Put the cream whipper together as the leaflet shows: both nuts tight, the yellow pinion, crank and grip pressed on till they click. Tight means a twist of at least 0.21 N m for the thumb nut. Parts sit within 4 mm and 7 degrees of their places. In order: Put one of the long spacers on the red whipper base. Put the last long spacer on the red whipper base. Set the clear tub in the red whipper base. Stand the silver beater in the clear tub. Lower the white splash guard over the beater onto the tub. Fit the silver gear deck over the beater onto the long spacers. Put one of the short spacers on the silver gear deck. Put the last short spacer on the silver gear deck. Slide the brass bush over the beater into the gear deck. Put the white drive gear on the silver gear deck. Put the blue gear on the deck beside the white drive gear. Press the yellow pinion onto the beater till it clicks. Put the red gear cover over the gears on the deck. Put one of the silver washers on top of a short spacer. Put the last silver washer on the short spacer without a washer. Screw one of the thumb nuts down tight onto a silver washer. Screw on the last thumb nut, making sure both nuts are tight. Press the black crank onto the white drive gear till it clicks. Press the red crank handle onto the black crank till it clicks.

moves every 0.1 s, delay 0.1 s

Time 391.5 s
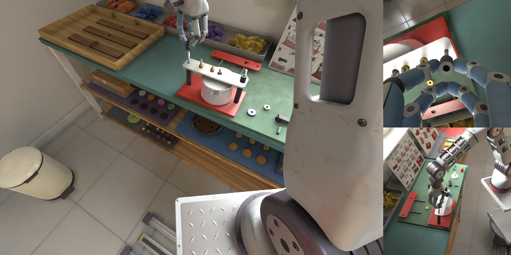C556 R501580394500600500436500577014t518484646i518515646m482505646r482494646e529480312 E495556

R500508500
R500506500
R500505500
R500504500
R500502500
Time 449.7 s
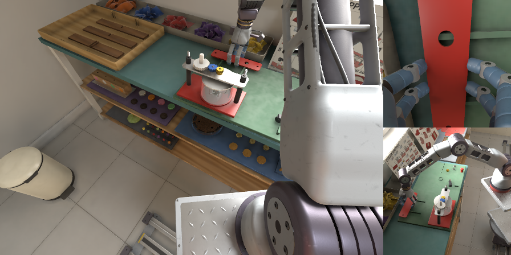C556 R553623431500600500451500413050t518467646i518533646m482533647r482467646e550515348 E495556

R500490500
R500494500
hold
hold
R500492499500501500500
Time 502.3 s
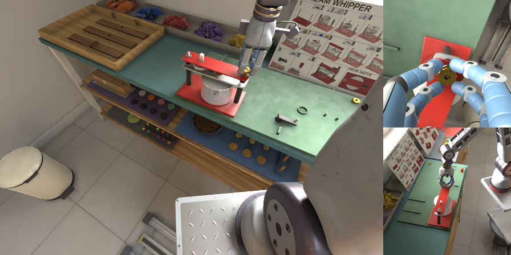C556 R544586366498600501479501402007t519488647i518511646m482513646r482488647e547467289 E495556

R500502500500502500500t500505500i500495500m500495500r500505500
R500501500500503500500t500505500i500495500m500495500r500506500
R500500500500505500500t500504500i500500499m500495500r500501500
R500500500500512500500t500505498i500493497m500493497r500508497
R500501500500520500500t500515491i500477487m500478488r500523487
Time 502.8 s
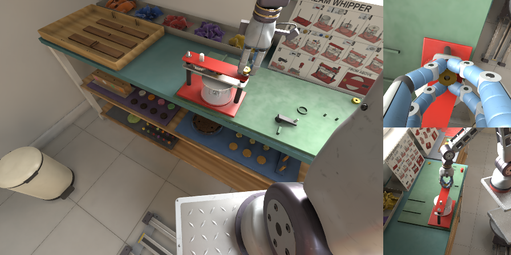C556 R544587366498600501472501404000t519494647i518508647m482508647r482492647e547467289 E495556

R500501500500535500500t500525484i500463476m500465476r500536476
R500500500500549500500t500526483i500463473m500464473r500537472
R501499500500556499500m500466475r500534475
R501499500500558500500
R500499500500558500500
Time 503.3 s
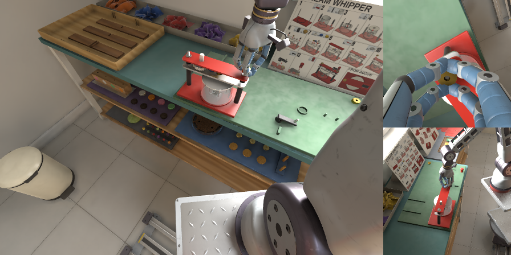C556 R544587366500600502411501454000t520497645i518503645m482505645r482499644e546467289 E495556

R500499500500557500500t498525484r500533475
R501499500500557500500m500464474
R501500500500557500500
R500500500500557500500m500463473
R500499500500558500500
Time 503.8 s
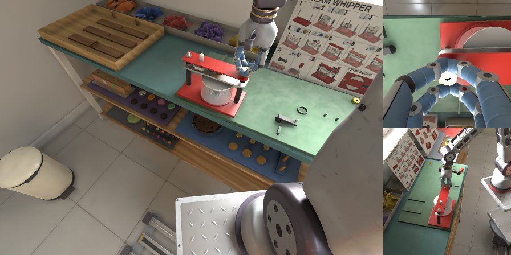C556 R544587366502600501417501556000t521497645i518503646m482505646r482500644e546468290 E495556

R500499500500558500500
R500500500500557500500
R500500500500557500500t498525483r500533475
R501500500500557500500
R501500500500557500500m500462472
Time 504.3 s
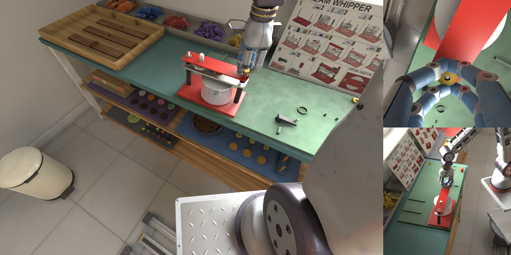C556 R544587366502600498511501599000t521497646i518503646m482506646r482500644e546468291 E495556

R500500500500558500500i500463472
R500500500500558500500
R500500500500557500500
R500500500500557499500
R501500500500557499500
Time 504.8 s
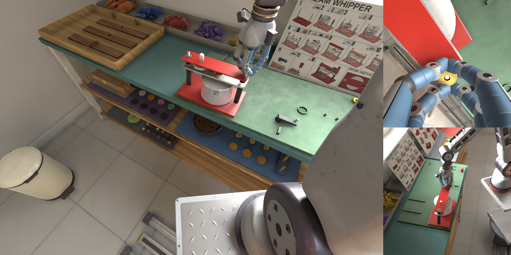C556 R544587366499600498593502538000t521497646i518503646m482506647r482500644e546468291 E495556

R501500500500557500500
R501500500500557500500
R500500500500557500500
R500500500500558500500
R501500500500558500500i500465473
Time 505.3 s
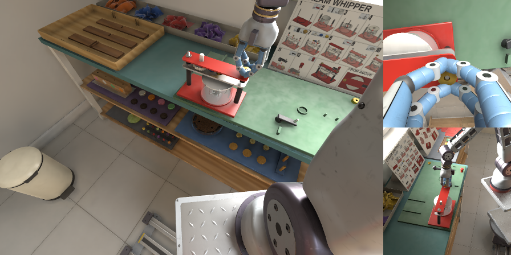C556 R544587366498600499577501436000t521496646i518502645m482507647r482500644e547468291 E495556

R501500500500553500500m500461471
R501500500500533500500
R500499500500512500500m500460470
hold
hold
